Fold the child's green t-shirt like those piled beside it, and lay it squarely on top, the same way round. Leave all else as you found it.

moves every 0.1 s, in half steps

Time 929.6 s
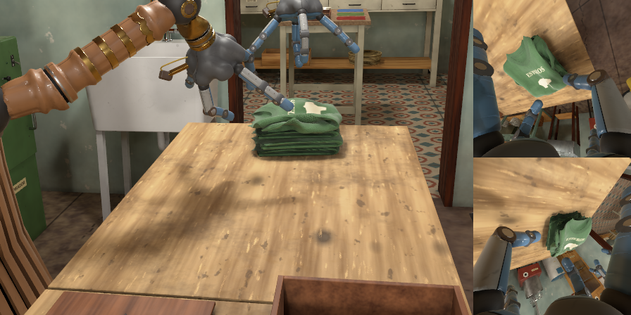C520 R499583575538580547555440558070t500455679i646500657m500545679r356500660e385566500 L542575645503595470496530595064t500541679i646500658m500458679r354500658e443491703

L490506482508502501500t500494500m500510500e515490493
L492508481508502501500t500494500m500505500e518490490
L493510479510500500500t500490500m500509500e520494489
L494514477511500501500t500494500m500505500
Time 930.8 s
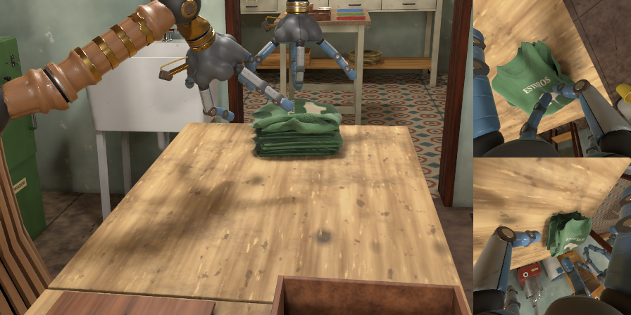C520 R499583575538580547555440558070t500455679i646500657m500545679r356500660e385566500 L538590635500600496499504600005t500514676i645500658m500489675r357500659e455489694

L495534491507500499500t500501500i501500500m500499500r498500499
L496532493507500499500t500496499i497500502m500504498r501500502
L495530494t500489495i494500505m500513492r507500505
L496526493t500505504i503500497m500491506r498500498
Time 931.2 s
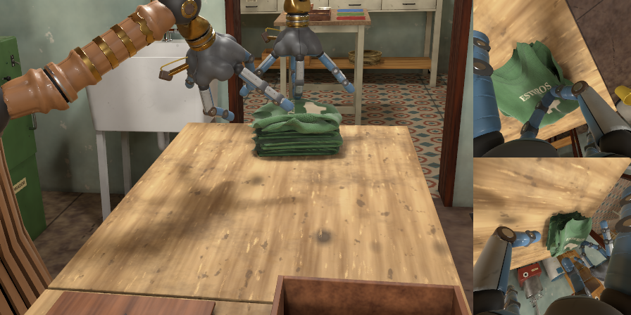C520 R499583575538580547555440558070t500455679i646500657m500545679r356500660e385566500 L538598634500600499499501600000t500509674i639500663m500494672r362500664e457492691

L496522493502500499500t500503502i504500497m500496503r496500497
L498518494t500507504i506500494m500490506r493500494
L498516494t500504502
L496514495i501500499r498500498
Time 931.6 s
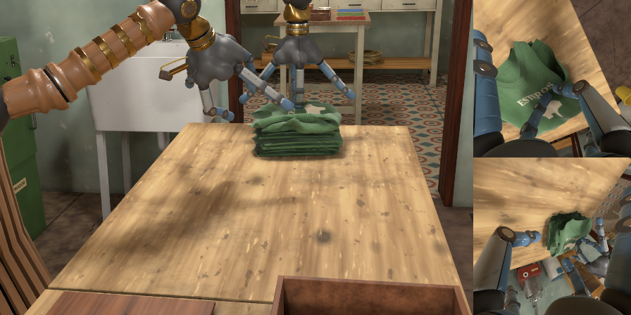C520 R499583575538580547555440558070t500455679i646500657m500545679r356500660e385566500 L538602633500600500499500600011t500516678i642500661m500485678r357500660e457495689

L496512495i503500497r496500496
L496510495i503500497m500498501
Li505500496
hold
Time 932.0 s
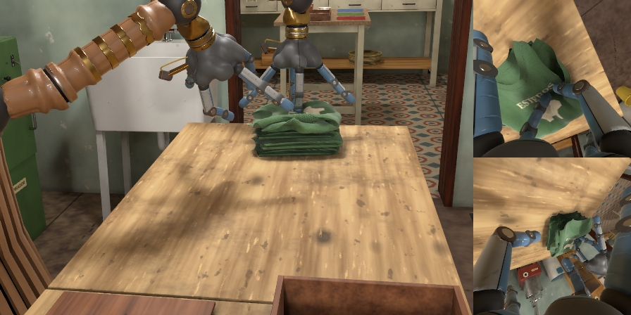C520 R499583575538580547555440558070t500455679i646500657m500545679r356500660e385566500 L537604632500600500499500600011t500516678i643500660m500485678r357500660e457496688

L499500498t500502501i505500496m500497501
hold
Li501500499
hold
L497496497m501497502
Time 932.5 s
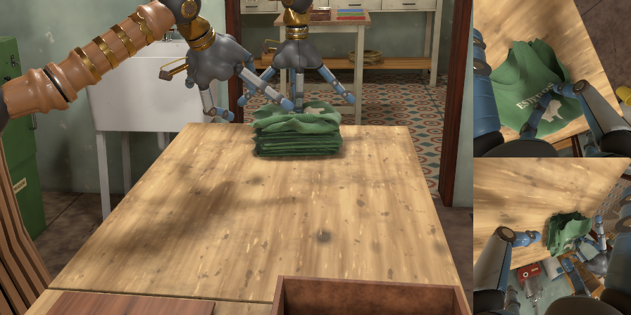C520 R499583575538580547555440558070t500455679i646500657m500545679r356500660e385566500 L537604632500600500499500600012t500516679i646500657m500484678r357500660e457496688

L497490497m501496502
L499484498
L499480498e507484502
L499478498m499500500e507484502
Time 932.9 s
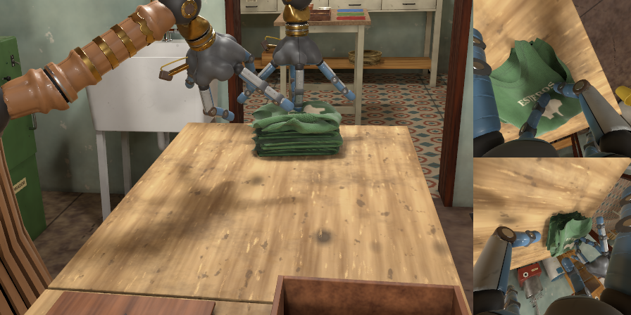C520 R499583575538580547555440558070t500455679i646500657m500545679r356500660e385566500 L538602632500600500499500600017t500518679i646500657m501481680r357500660e457494689

L497476497t500499500m499502500
L499472498m500502499
L500468500
L497466500t500505499m500496499
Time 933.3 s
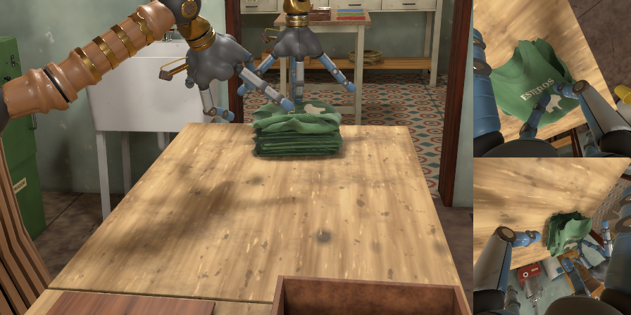C520 R499583575538580547555440558070t500455679i646500657m500545679r356500660e385566500 L538597632500600500499500600014t500517679i646500657m500483679r357500660e457491690

L496464498t500508500m500492500
L496462495t500504500m500496500
L496460493t500506500m500493500
L498456491m500495500e508478501
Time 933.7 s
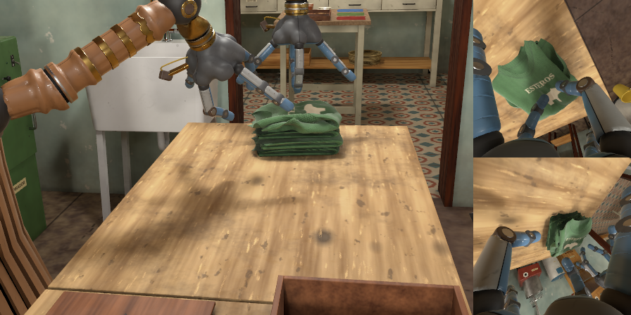C520 R499583575538580547555440558070t500455679i646500657m500545679r356500660e385566500 L537588632500600500499500600027t500523679i646500657m500477678r357500660e457488692

L500452490t500509500m500490500e511472501
L499452486t500504500m500496500
L499452486t500507500m500493500
L499452486t500504500
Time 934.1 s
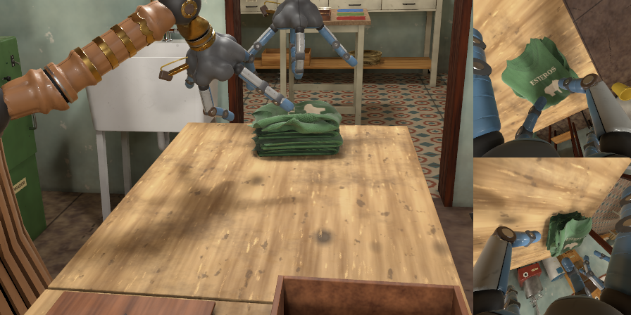C520 R499583575538580547555440558070t500455679i646500657m500545679r356500660e385566500 L537579630500600500499500600041t500531679i646500657m500470678r357500660e458482693

L499454486t500509500m500491500
L497458484t500504500m500495500
L496458483t500507500m500492500e512478495
L496460485t500504500m500495500
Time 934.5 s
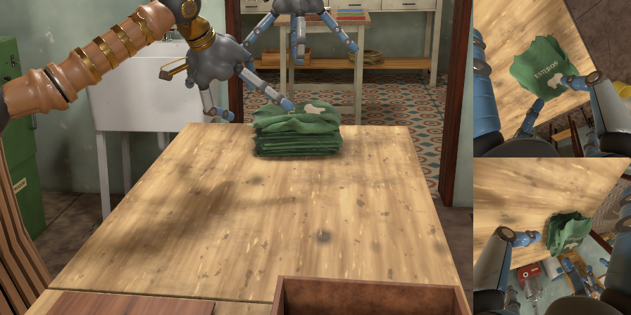C520 R499583575538580547555440558070t500455679i646500657m500545679r356500660e385566500 L537568626500600500499500600058t500539679i646500657m500461678r357500660e460477694

L499464486t500508500m500491500
L497476487t500512500m500488500
L499488493t500516500m500484500
Lt500517500m500483500
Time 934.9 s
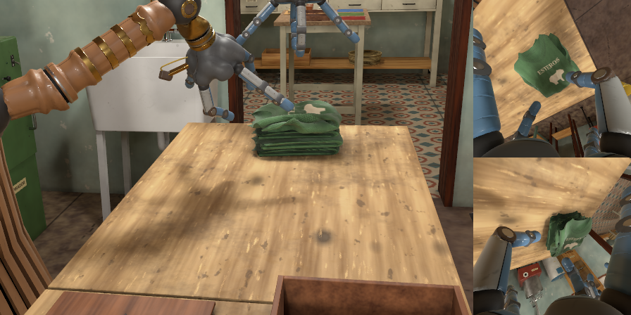C520 R499583575538580547555440558070t500455679i646500657m500545679r356500660e385566500 L537563624500600500499500600086t500553679i646500657m500448678r357500660e461475693

Lt500517500m500482500
Lt500517500m500482500
Lt500515500m500483500
hold
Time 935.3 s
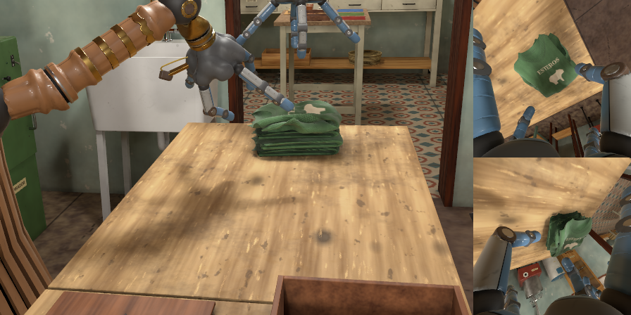C520 R499583575538580547555440558070t500455679i646500657m500545679r356500660e385566500 L537563624500600500499500600129t500575679i646500657m500426679r357500660e461475693

hold
L497500500
hold
L499498498
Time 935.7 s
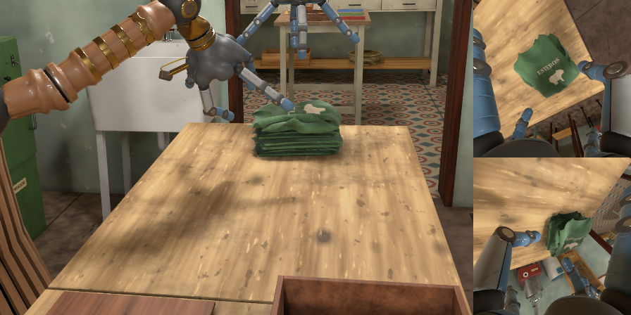C520 R499583575538580547555440558070t500455679i646500657m500545679r356500660e385566500 L537564625500600500499500600139t500579679i646500657m500420679r357500660e461475693

hold
hold
hold
hold
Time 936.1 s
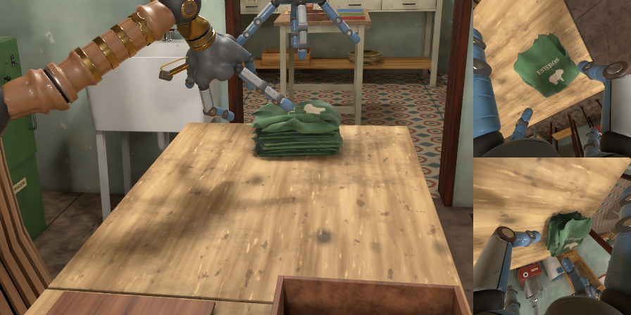C520 R499583575538580547555440558070t500455679i646500657m500545679r356500660e385566500 L538563625500600500499500600139t500579679i646500657m500420679r357500660e461475693

hold
hold
hold
hold
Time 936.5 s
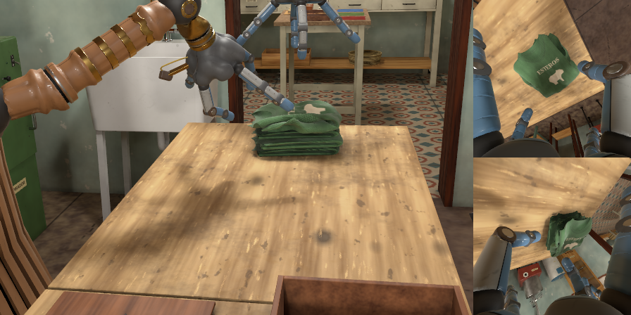C520 R499583575538580547555440558070t500455679i646500657m500545679r356500660e385566500 L538563625500600500499500600139t500579679i646500657m500420679r357500660e461475693

done
